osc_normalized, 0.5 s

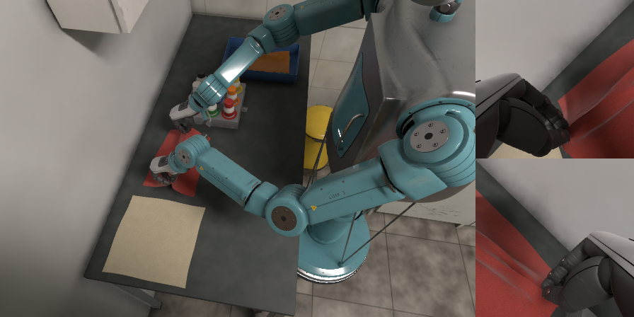R 605 -53 63, 0 -2 -100, 100 -3 0, 0, tips 14 43 123, 19 50 125, 4 52 124. L 611 140 62, 0 3 -100, -100 3 0, 0, tips 15 -39 124, 21 -52 125, 4 -49 123. Base. Camera 335 556 885, 8 -53 -84, -99 -14 0

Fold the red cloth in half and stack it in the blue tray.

[0.005, 0.002, 0.310, 0.000, 0.000, 0.000, 1.00, 0.000, 0.000, 0.000, 0.000, 0.000, 0.000, 0.000, 0.000, 0.000, 0.004, 0.003, 0.316, 0.000, 0.000, 0.000, 1.00, 0.000, 0.000, 0.000, 0.000, 0.000, 0.000, 0.000, 0.000, 0.000, 0.000, 0.000, 0.000]
